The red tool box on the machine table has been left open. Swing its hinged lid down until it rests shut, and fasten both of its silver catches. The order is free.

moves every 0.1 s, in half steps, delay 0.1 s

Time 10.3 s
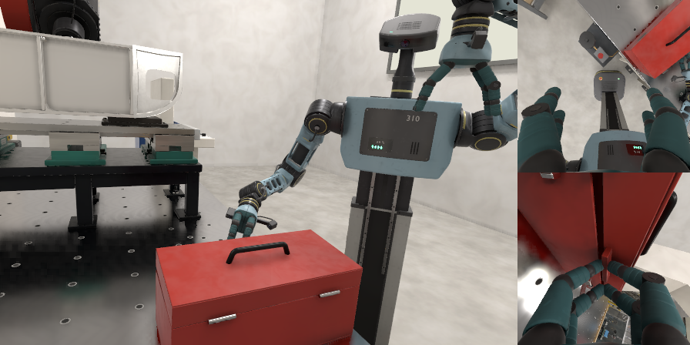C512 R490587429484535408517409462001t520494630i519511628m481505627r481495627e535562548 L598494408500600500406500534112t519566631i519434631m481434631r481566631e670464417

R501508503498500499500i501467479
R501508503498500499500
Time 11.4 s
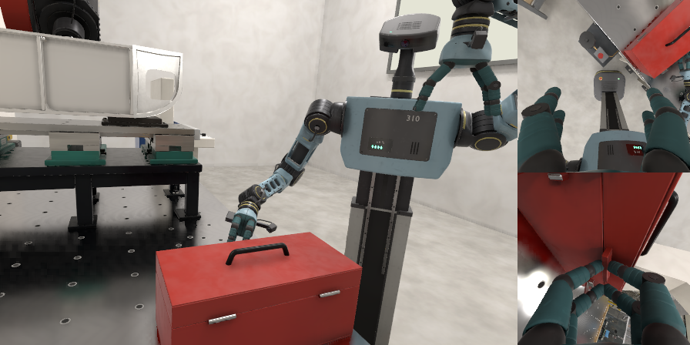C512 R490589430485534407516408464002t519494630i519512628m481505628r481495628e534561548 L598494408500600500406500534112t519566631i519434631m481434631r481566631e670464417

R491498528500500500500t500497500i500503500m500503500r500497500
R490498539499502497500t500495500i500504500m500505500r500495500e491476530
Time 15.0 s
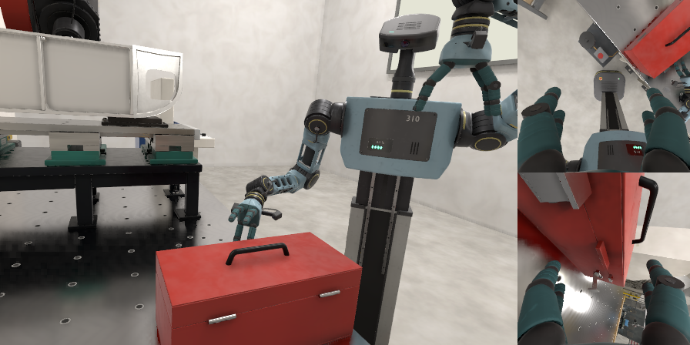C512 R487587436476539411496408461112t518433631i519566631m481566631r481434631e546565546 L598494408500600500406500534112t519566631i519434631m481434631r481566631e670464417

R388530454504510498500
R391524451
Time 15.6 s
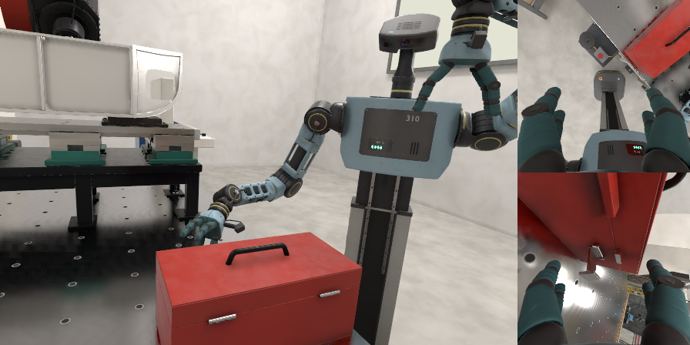C512 R462592424473540413494409460112t518433631i519566631m481566631r481434631e528568530 L597494408500600500406500534112t519566631i519434631m481434631r481566631e670464417

R459470474
R479454481
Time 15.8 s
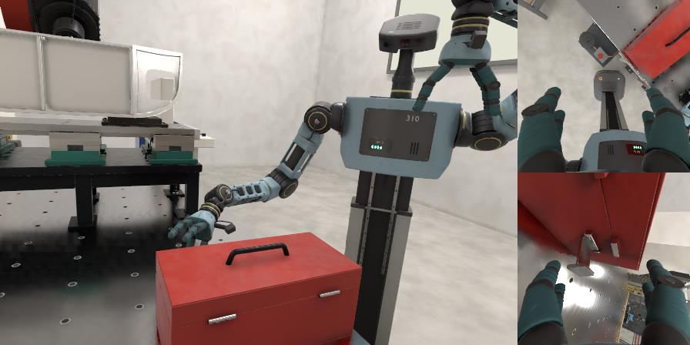C512 R457591422473541413494409460112t518433631i519566631m481566631r481434631e524568526 L597494408500600500406500534112t519566631i519434631m481434631r481566631e670464417

R494444484e481494489
R505442482e485496490
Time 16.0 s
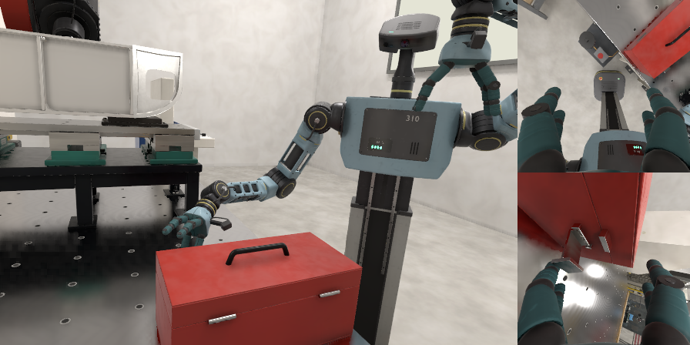C512 R456587420473541413494409459112t518432631i519566631m481566631r481434631e523567525 L597494408500600500406500534112t519566631i519434631m481434631r481566631e670464417

R513448475t501502500e490498483
R518456467e494502477
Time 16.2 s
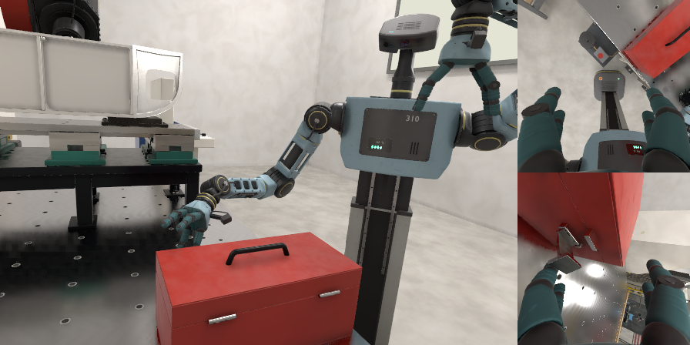C512 R457582419473541413494409459112t518433631i519566631m481566631r481434631e521567524 L597494409500600500406500534112t519566631i519434631m481434631r481566631e670464417

R518468467t501502500
R518476471
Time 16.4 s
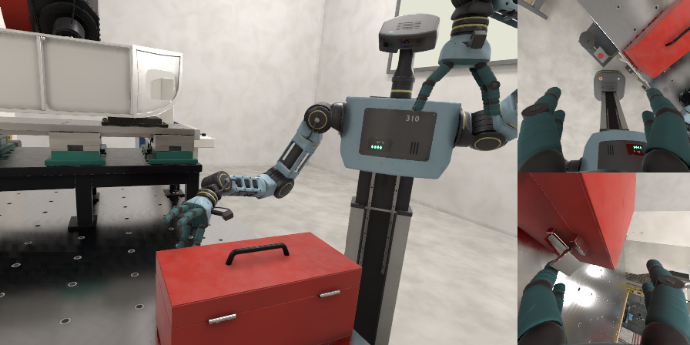C512 R458579416473541413494409459112t519434631i519566631m481566631r481434631e521567522 L598494408500600500406500534112t519566631i519434631m481434631r481566631e670464417

R513486482t500501500
hold
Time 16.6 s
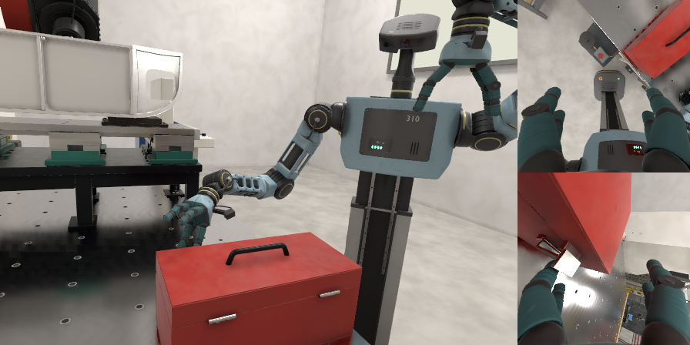C512 R459578414473541413494409459112t519435631i519566631m481566631r481434631e521567521 L598494408500600500406500534112t519566631i519434631m481434631r481566631e670464417

hold
Rt500500501
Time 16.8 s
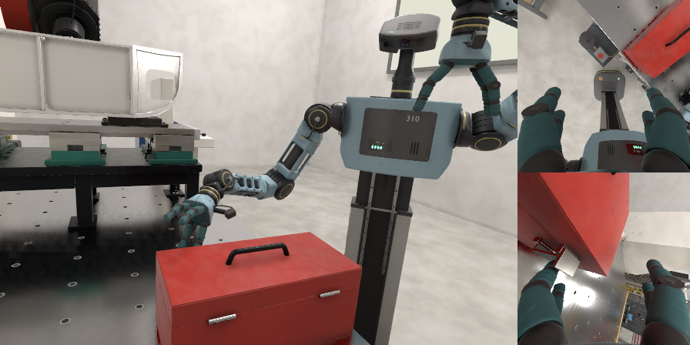C512 R459578413473541413494409459112t519434631i519566631m481566631r481434631e521567521 L597494409500600500406500534112t519566631i519434631m481434631r481566631e670464417

hold
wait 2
R500498517t500501500
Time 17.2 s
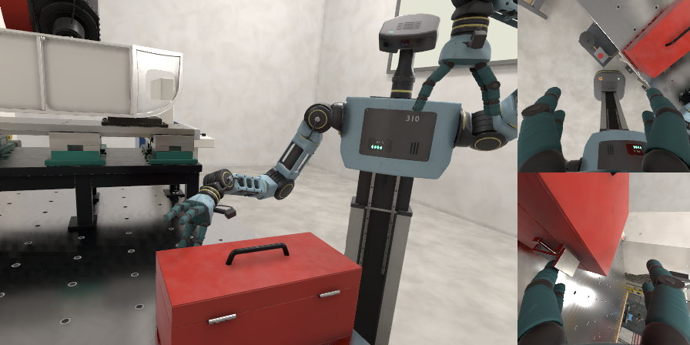C512 R459578413473541413494409459112t519433631i519566631m481566631r481434631e521567521 L598494408500600500406500534112t519566631i519434631m481434631r481566631e670464417

R499496536
R501490559
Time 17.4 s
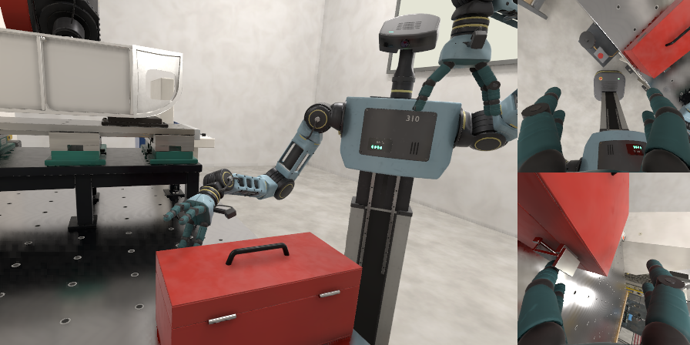C512 R459578414473541413494409459112t519434631i519566631m481566631r481434631e522567522 L598494408500600500406500534112t519566631i519434631m481434631r481566631e670464417

R504482576
R510472587
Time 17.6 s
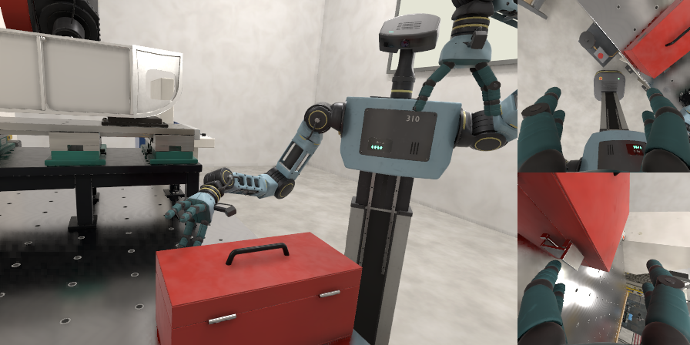C512 R459577419473541413494409459112t519434631i519566631m481566631r481434631e523567527 L598494408500600500406500534112t519566631i519434631m481434631r481566631e670464417

R515462594e525484576
R520456590e525482573
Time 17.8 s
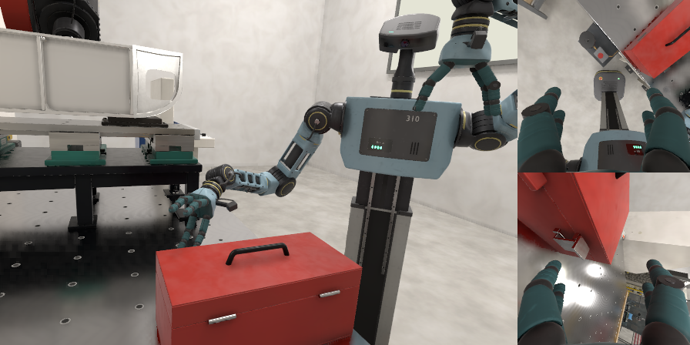C512 R460575427473541413494409459112t519434631i519566631m481566631r481434631e525566533 L598494409500600500406500534112t519566631i519434631m481434631r481566631e670464417

R522454581
R523456569
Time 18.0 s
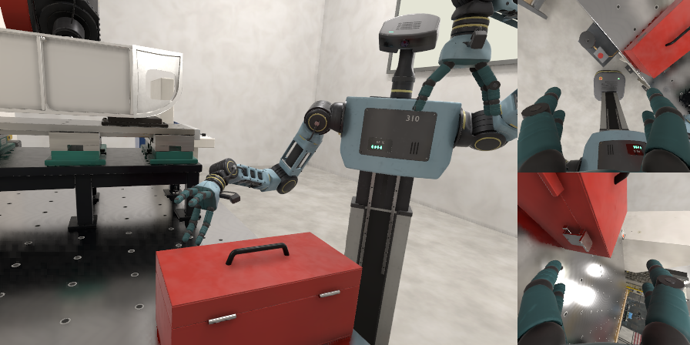C512 R461571434472541413494409459112t519434631i519566631m481566631r481434631e527565539 L598494409500600500406500534112t519566631i519434631m481434631r481566631e670464417

R522458559
R520462553
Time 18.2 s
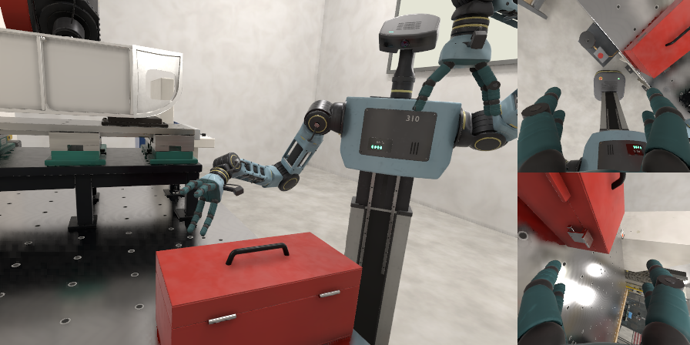C512 R463568440472541413494409459112t519434631i519566631m481566631r481434631e530563543 L598494408500600500406500534112t519566631i519434631m481434631r481566631e670464417

R518466544
R513476531
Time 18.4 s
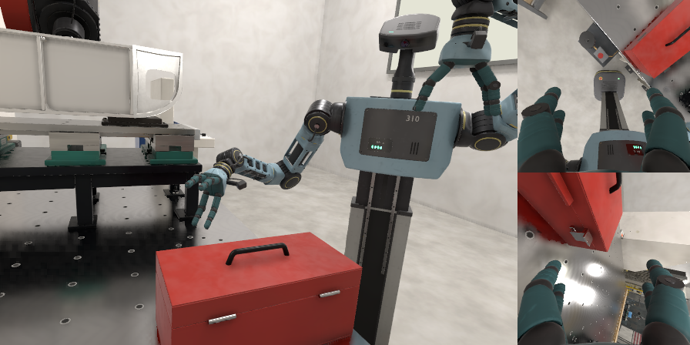C512 R465565444473541413494409459112t519434631i519566631m481566631r481434631e532563545 L598494408500600500406500534112t519566631i519434631m481434631r481566631e670464417

hold
hold
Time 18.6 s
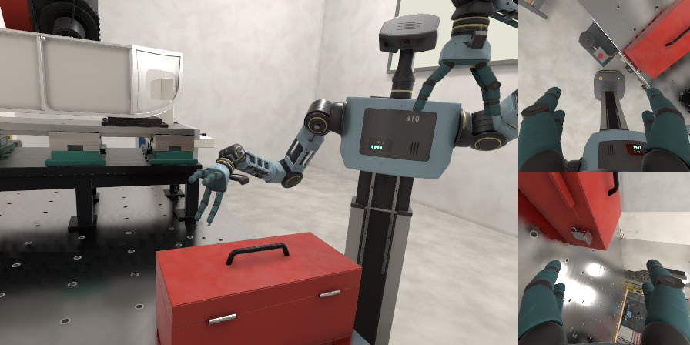C512 R466563446473541413494409459112t519434631i519566631m481566631r481434631e533562546 L598494409500600500406500534112t519566631i519434631m481434631r481566631e670464417

hold
hold
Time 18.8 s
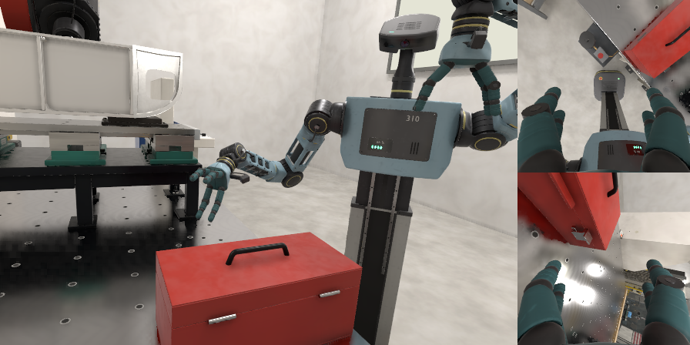C512 R466563446473541413494409459112t519434631i519566631m481566631r481434631e533562546 L598494408500600500406500534112t519566631i519434631m481434631r481566631e670464417

hold
R503498502
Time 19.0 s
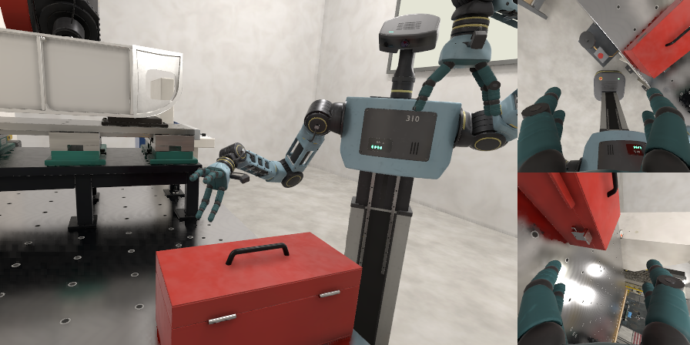C512 R466563446473541413494409459112t519434631i519566631m481566631r481434631e533562546 L598494408500600500406500534112t519566631i519434631m481434631r481566631e670464417

hold
R504498501
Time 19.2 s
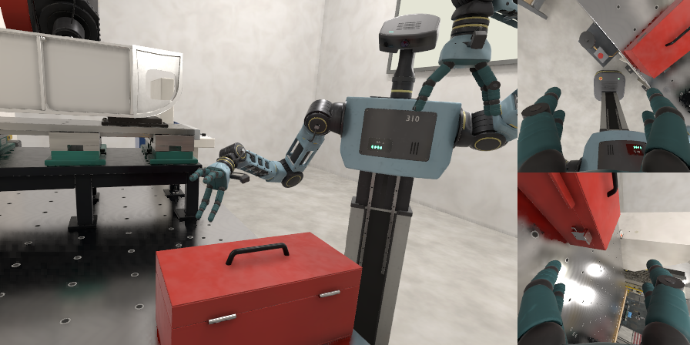C512 R466563446473541413494409459112t519434631i519566631m481566631r481434631e533562546 L598494408500600500406500534112t519566631i519434631m481434631r481566631e670464417

hold
hold
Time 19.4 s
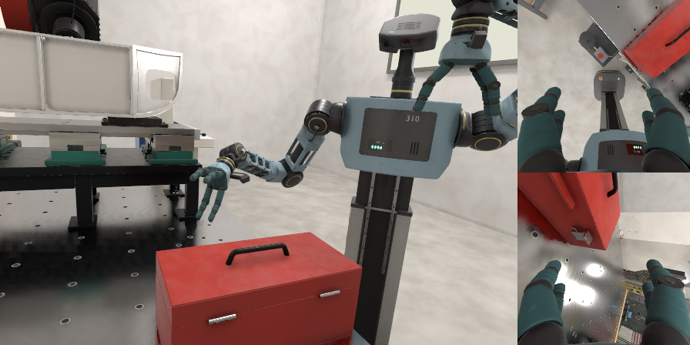C512 R466563446473541413494409459112t519434631i519566631m481566631r481434631e533562546 L598494408500600500406500534112t519566631i519434631m481434631r481566631e670464417

hold
hold
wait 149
done
